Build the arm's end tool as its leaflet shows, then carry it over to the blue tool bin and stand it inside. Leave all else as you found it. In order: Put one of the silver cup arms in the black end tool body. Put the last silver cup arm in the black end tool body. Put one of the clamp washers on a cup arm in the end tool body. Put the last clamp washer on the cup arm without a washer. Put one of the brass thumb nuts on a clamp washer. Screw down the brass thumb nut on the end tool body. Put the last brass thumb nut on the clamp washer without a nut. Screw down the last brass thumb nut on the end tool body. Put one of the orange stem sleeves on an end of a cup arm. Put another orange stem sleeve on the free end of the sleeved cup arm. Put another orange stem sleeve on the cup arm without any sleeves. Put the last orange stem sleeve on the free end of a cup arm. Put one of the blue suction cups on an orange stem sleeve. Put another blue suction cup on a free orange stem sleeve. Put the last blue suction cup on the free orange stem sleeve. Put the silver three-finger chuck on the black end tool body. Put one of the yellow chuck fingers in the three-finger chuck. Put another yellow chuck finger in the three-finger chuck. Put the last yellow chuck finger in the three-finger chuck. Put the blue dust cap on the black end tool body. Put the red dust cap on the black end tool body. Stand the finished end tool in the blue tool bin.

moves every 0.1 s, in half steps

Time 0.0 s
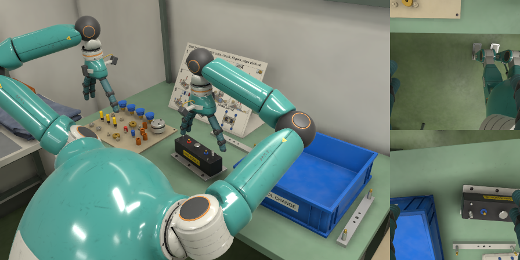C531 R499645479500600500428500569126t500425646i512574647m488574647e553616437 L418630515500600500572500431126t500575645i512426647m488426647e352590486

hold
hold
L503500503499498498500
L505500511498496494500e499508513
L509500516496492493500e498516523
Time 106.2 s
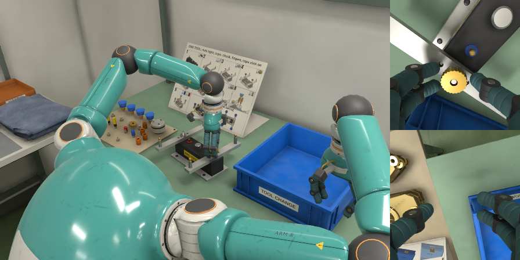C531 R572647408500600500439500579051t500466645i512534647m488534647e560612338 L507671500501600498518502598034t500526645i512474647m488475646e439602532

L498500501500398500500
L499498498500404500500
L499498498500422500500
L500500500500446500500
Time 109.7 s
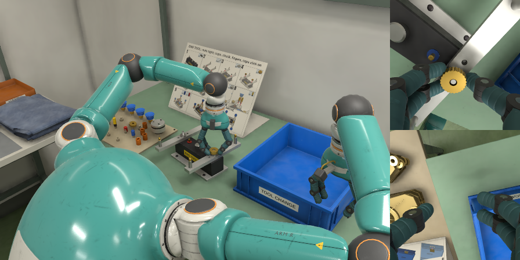C531 R572647408501600500439500579051t500466645i512534647m488534647e560612338 L507671500497600500597503474020t500519645i512482647m488482646e443610534

L501500498500604500500
L502500499500604500500e501512504
L500500500500604500500
L499500498498604501500
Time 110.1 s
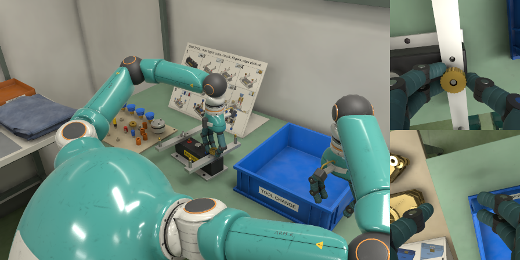C531 R572647408501600500439500579051t500466645i512534647m488534647e560612338 L507671499498600502542503409020t500519645i512482647m488482646e443613535

L499500498498606501500e497512505
L499500498499606498500
L499500498499604498500
L499500498500604500500e495512505
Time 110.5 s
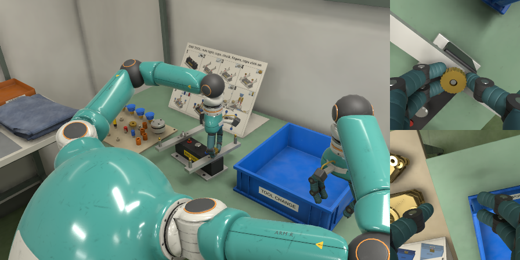C531 R572647408500600500439500579051t500466645i512534647m488534647e560612338 L507671499500600503465503406020t500519645i512482647m488482647e443617536

L500502500500604500500
L500502500500604500500
L500500500500604500500e499508502
L498500501500604500500
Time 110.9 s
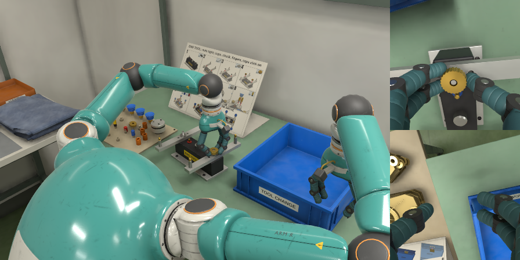C531 R572647408501600500439500579051t500466645i512534647m488534647e560612338 L507671499502600502414503449020t500519645i512482647m488482646e442619537

L498500501500596500500
L500502500501580502500
L500500500501556502500
L500500500500526500500
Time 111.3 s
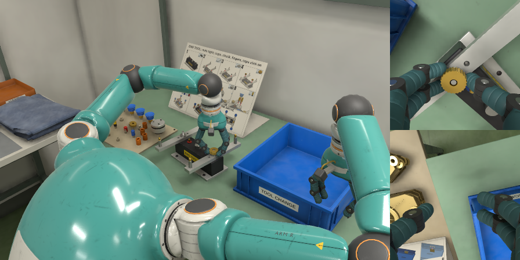C531 R572647408501600500439500579051t500466645i512534647m488534647e560612338 L507671500503600501401502516020t500519645i512482647m488482646e442622538

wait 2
Lt500491497i500509497m500508497
Lt500498500i500502500m500501500
Lt500501500i500499500m500499500
Lt500502500i500497500m500497500
Lt500503500i500496500m500496500
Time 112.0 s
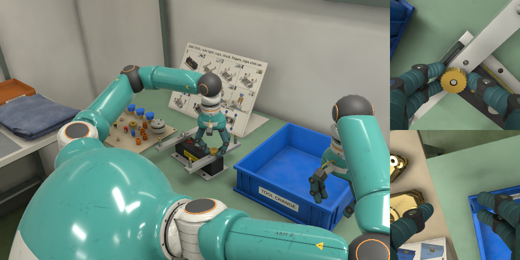C531 R572647408500600500439500579051t500466645i512534647m488534647e560612338 L507671500503600501402503518025t500522646i512480647m488479647e441622538

Lt500505500i500493500m500494500
hold
Li500497500
Li500499499m500499500
Li500500499
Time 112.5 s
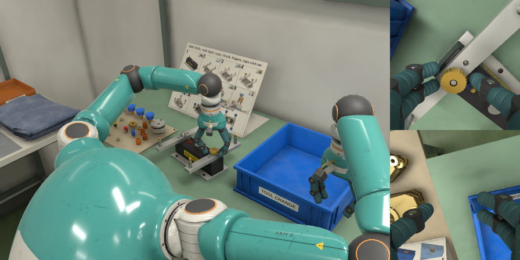C531 R572647408500600500439500579051t500466645i512534647m488534647e560612338 L507671500503600501402503518035t500526646i512474647m488474647e441622538

L500500500500492500500
L502500499500470500500
L502500499500444500500
L500500500500418500500e501482496
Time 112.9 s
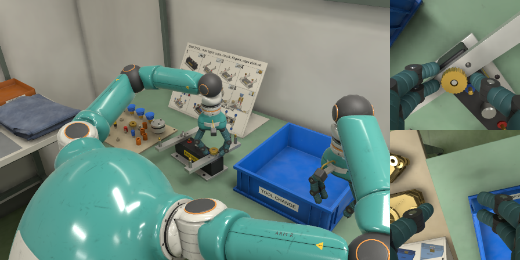C531 R572647408500600500439500579051t500466645i512534647m488534647e560612338 L507671500503600501400503496035t500526646i512474646m488474647e442621537

L500500500500404500500
L502498499500398500500
L502500499500396500500
L502500499500396500500e503486497
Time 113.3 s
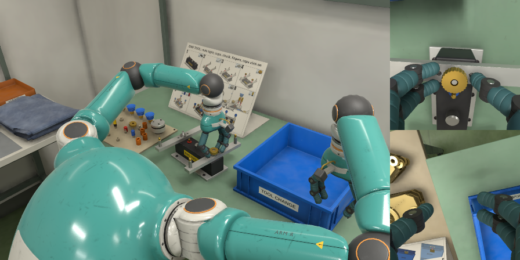C531 R572647408500600500439501579051t500466645i512534647m488534647e560611338 L507671500501600503430502429035t500526646i512474646m488474647e443618536

L502502499500396500500
L502500499499396498500
L502500501500396500500e499486496
L502500501500396500500
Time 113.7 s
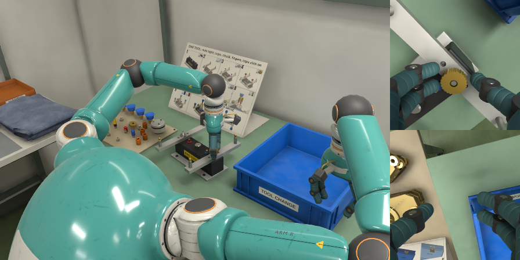C531 R572647408500600500439500579051t500466645i512534647m488534647e560612338 L507671500499600502500502400035t500526646i512474646m488474647e443615535

L502500501500396500500
L501500502500396500500e499486496
L501502502500396500500
L500500500500396500500
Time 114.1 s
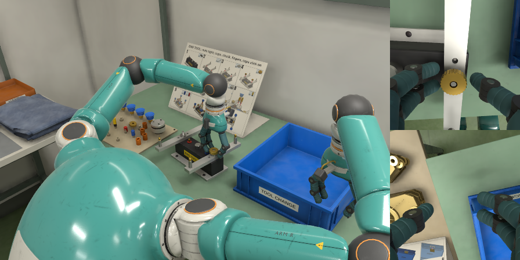C531 R572647408501600500439500579051t500466645i512534647m488534647e560612338 L508671500498600501571502429035t500526646i512474646m488474647e443612535

L501500502500396500500e498482494
L501500502500396500500
L500500500500396500500
L500500500500396500500
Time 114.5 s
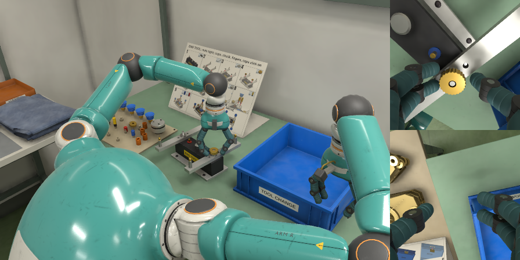C531 R572647408500600500439500579051t500466645i512534647m488534647e560612338 L508671500498600499600502501035t500526646i512474646m488474647e442609534

L500500500500396500500
L499500504501396502500e495482495
L496500507501396502500
L496502507500396500500t500497499
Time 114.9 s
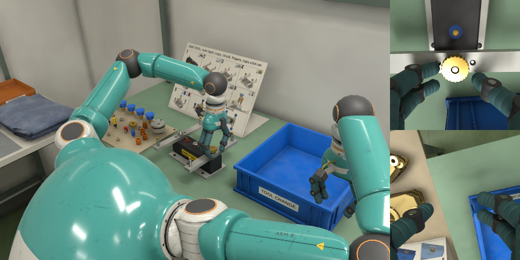C531 R572647408500600500439500579051t500466645i512534647m488534647e560612338 L508671500499600497571503570037t500528646i512474646m488474647e441606533

L495502503500396500500e490478494
L494500502501394502500
L494500502501394502500
L498498501500396500500
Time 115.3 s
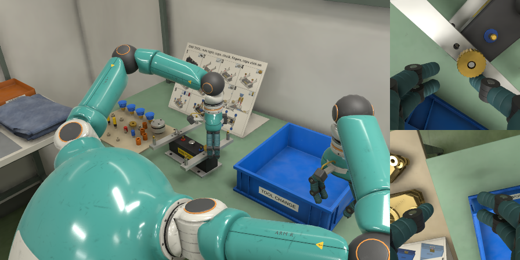C531 R572647408500600500439500579051t500466645i512534647m488534647e560612338 L507671500501600497510502599034t500526645i512474646m488474647e439602532

L500498500500404500500t500501500
L496500499501422502500
L496500499500446500500e498484492
L498500499500474500500
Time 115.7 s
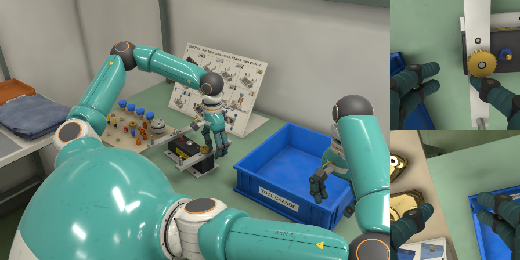C531 R572647408500600500439500579051t500466645i512534647m488534647e560612338 L507671500502600499445502584035t500526645i512474646m488474647e439598530

L498500499500492500500
Lt500500501
hold
L499500498
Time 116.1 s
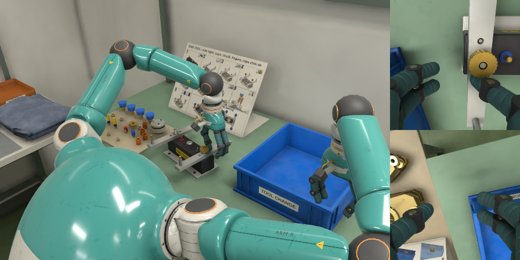C531 R572647408500600500439500579051t500466645i512534647m488534647e560612338 L508671501502600499442502581035t500526646i512474646m488474647e439598530

L502498499
L504496501
L502492501
L500482500
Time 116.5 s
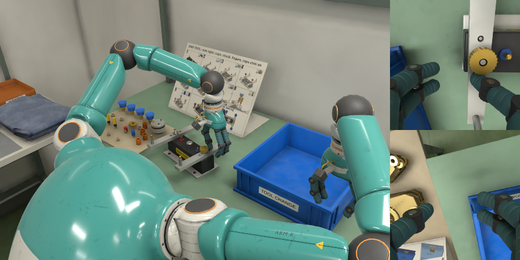C531 R572647408500600500439500579051t500466645i512534647m488534647e560612338 L508670501502600499442502582035t500527646i512474646m488474647e439597530

L500466500t500500499
L492462502
L471472508499500502500
L454486512
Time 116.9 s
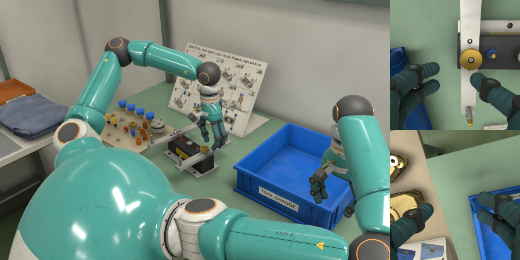C531 R572647408500600500439500579051t500466645i512534647m488534647e560612338 L504663502501600498442502582035t500526645i512474646m488474647e435595530

L458498511
L471506506
L486510502
L498508501
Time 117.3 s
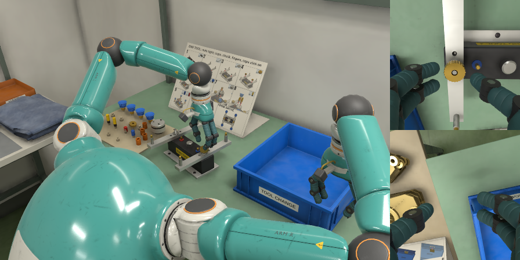C531 R572647408500600500439500579051t500466645i512534647m488534647e560612338 L498664503501600498442502582035t500527645i512474646m488474647e429595532

hold
hold
hold
L501514502
L502528501
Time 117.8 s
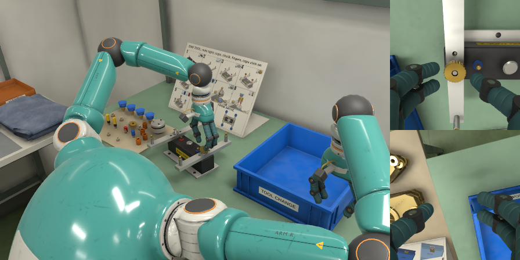C531 R572647408501600500439500579051t500466645i512534647m488534647e560612338 L499665503501600498442502582035t500527645i512474646m488474647e430596532

L502530501
L500520500
L500510500
hold
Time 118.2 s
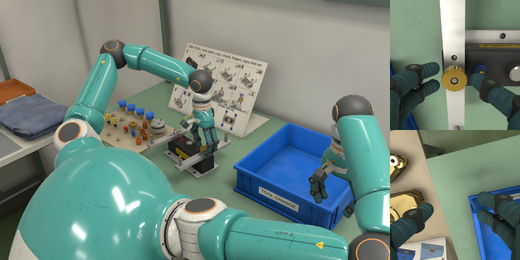C531 R572647408500600500439500579051t500466645i512534647m488534647e560612338 L499670503501600498442502582035t500527645i512474646m488474647e431598533

hold
L500500500
Lt500497500i500504500m500505500
Lt500496500i500505500
Lt500496500m500506500
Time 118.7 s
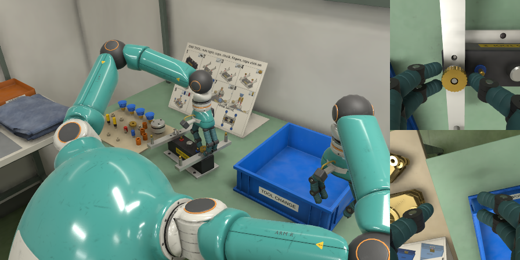C531 R572647408500600500439500579051t500466645i512534647m488534647e560612338 L499670503501600498442502582028t500524645i512478646m488478647e431598533

Lt500496500i500505500m500506500
Lt500496500i500505500m500506500
Lt500501500i500505500m500501499
L500500500502504499500t500499500i500501500m500502499
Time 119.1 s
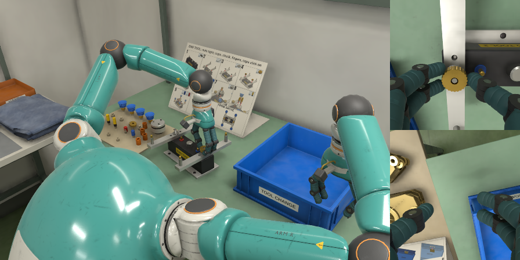C531 R572647408500600500439500579051t500466645i512534647m488534647e560612338 L499670503501600498443502582025t500523646i512481647m488481647e431598533

L500500500502522499500t500489496i500507497m500510496
L501500502500546500500t500480493i500513495m500516495
L502500501500570500500t500480492i500514495m500516494e505510503
L502498501500588500500
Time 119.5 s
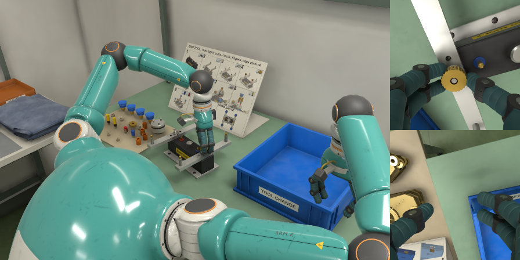C531 R572647408500600500439500579051t500466645i512534647m488534647e560612338 L499670503500600498480502598020t500520645i512483646m488483646e431599533

L501498502500596500500m500516494
L501498502500596500500e503512505
L500498500500598500500
L502498499502598499500t500480491i500516494m500518493
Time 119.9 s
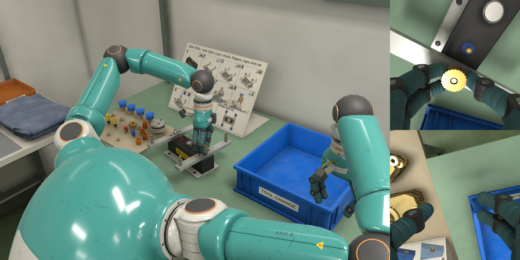C531 R572647408500600500439500579051t500466645i512534647m488534647e560612338 L499670503499600498550502586020t500519645i512482646m488482646e432603535

L502498499502598499500t500478490i500517493m500519492
L502496499500594500500
L500496500500578500500t500476488i500519492m500521491e506508500
L500498500500562500500t500475488i500520492m500522491
